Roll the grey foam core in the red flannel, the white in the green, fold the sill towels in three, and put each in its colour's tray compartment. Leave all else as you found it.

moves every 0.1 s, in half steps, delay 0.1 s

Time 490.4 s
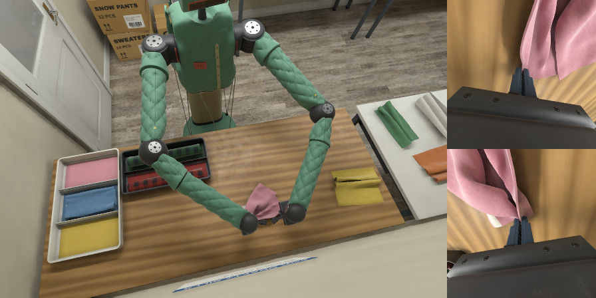C565 R521816292497599517522517404004e423719352 L573815303496599517478483596004e616738412

hold
hold
hold
R498498501500500500536
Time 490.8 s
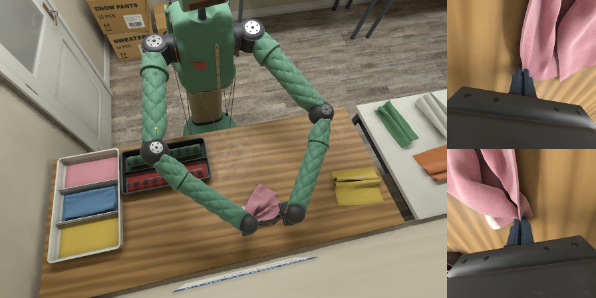C565 R521817291497599517522517404004e424720352 L573817302496599516478483596004e616738412

hold
hold
L499496503
hold
hold
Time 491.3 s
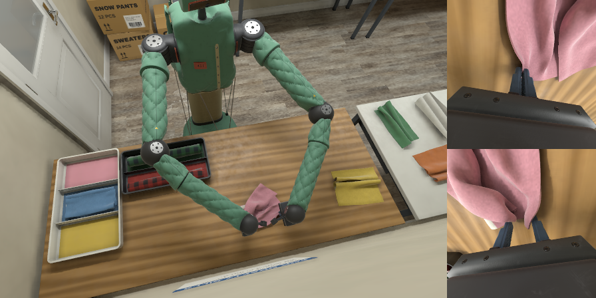C565 R521817291497599517522517404040e424720352 L573817302496599516478483596004e616738412

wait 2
R497488499
R497478495
R501464488e535498504
R501454488498500501500
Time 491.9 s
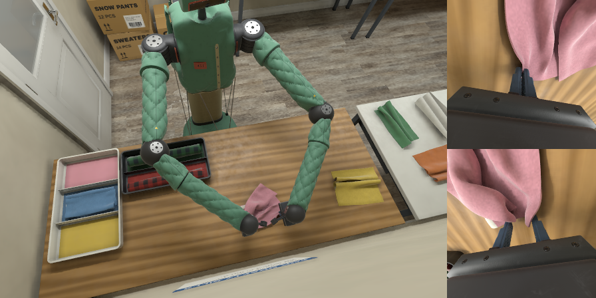C565 R521815290497599517522517404040e425718352 L573817302496599516478483596004e616738412

R496446500493500499500
R485444511485500496500
R480448518480500496500
R480458523480500496500
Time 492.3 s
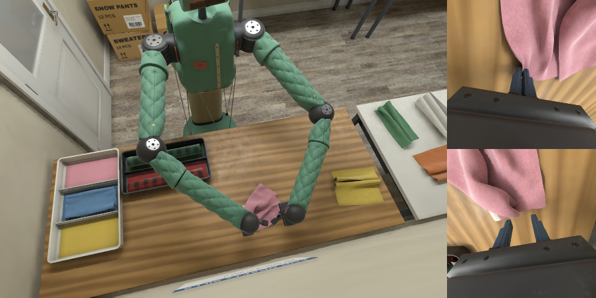C565 R520805290498600510522510403040e417708351 L573817302496599516478483596004e616738412

R485472525485500496500
R489478518489500496500
R494488511
hold
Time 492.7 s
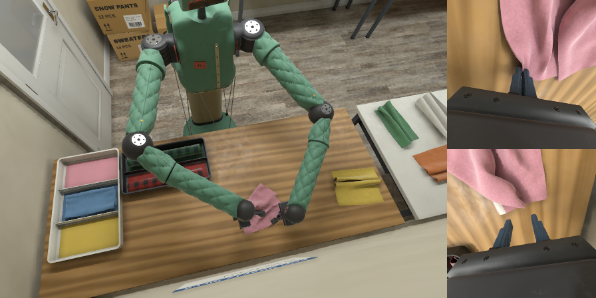C565 R518799294500600499522499403040e410703351 L573817302496599516478483596004e616738412

hold
hold
R501498497
R505502491503500501500
